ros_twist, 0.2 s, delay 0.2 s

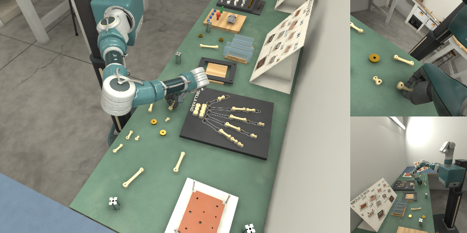R 308 -260 18, 0 0 -100, -93 36 0, 0, tips 15 36 125, 16 58 126, 6 44 74, -10 40 66, -21 39 60. Base. Camera 439 -959 877, -10 59 -80, 99 16 -1

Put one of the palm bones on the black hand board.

twist: {linear: {x: -0.002, y: 0.000, z: 0.041}, angular: {x: 0.00, y: 0.00, z: 0.00}}
gripper: {position: 0.000}
thumb: {thumb_x: 0.000, thumb_y: 0.000, thumb_z: 0.000}
index: {index_x: 0.000, index_y: 0.000, index_z: 0.000}
middle: {middle_x: 0.000, middle_y: 0.001, middle_z: -0.013}
ring: {ring_x: 0.000, ring_y: 0.000, ring_z: -0.009}
little: {little_x: 0.001, little_y: 0.003, little_z: -0.009}
cmd_vel: {linear: {x: 0.000, y: 0.000}, angular: {z: 0.00}}
